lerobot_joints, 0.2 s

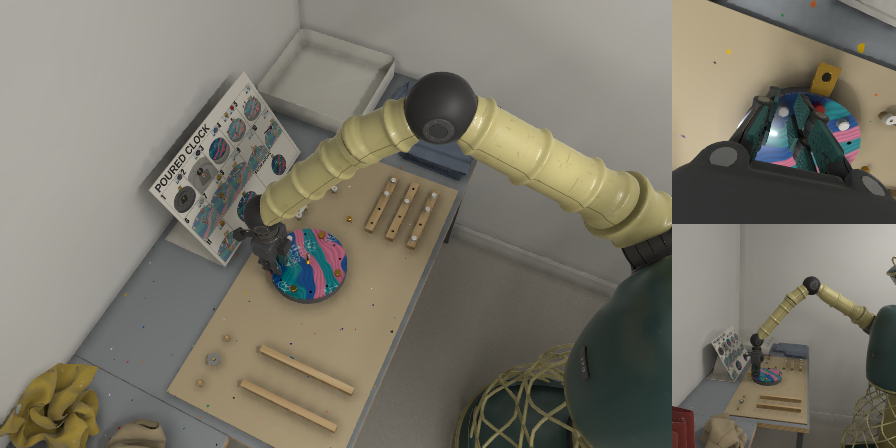R joints 122 6 4 83 -11 -40 24, 857 -259 61, 0 -1 -100, -32 -95 1, 22. Torso joints 668. Base. Camera 616 369 1336, 7 -51 -86, -99 -11 -1
{"j1.pos": 122.2, "j2.pos": 6.4, "j3.pos": 3.6, "j4.pos": 83.4, "j5.pos": -10.6, "j6.pos": -39.6, "j7.pos": 23.6, "grip.pos": 19, "t1.pos": 668.1, "forward.pos": 0.0, "left.pos": 0.0, "turn_left.pos": 0.0}

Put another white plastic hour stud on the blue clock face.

{"j1.pos": 123.3, "j2.pos": 6.3, "j3.pos": 3.5, "j4.pos": 83.9, "j5.pos": -10.5, "j6.pos": -40.1, "j7.pos": 23.7, "grip.pos": 20, "t1.pos": 668.1, "forward.pos": 0.0, "left.pos": 0.0, "turn_left.pos": 0.0}
